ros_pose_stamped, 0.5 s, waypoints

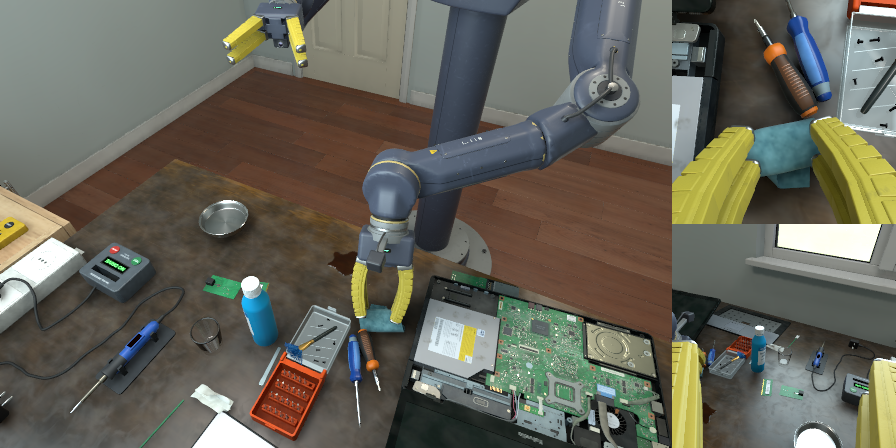R 627 -144 344, 85 50 -15, 51 -86 0, 110. L 781 248 36, 44 24 -87, 47 -88 0, 41. Camera 1119 451 665, -53 -46 -72, -64 77 -3
right_pose: {position: {x: 0.6271, y: -0.1438, z: 0.3436}, orientation: {x: -0.731, y: -0.201, z: -0.630, w: 0.172}}
right_gripper: {position: 0.1101}
left_pose: {position: {x: 0.7810, y: 0.2481, z: 0.0365}, orientation: {x: -0.937, y: -0.235, z: -0.248, w: 0.065}}
left_gripper: {position: 0.0406}

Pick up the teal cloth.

right_pose: {position: {x: 0.6271, y: -0.1436, z: 0.3435}, orientation: {x: -0.730, y: -0.202, z: -0.629, w: 0.172}}
left_pose: {position: {x: 0.7810, y: 0.2481, z: 0.0105}, orientation: {x: -0.937, y: -0.234, z: -0.253, w: 0.063}}
left_gripper: {position: 0.0397}
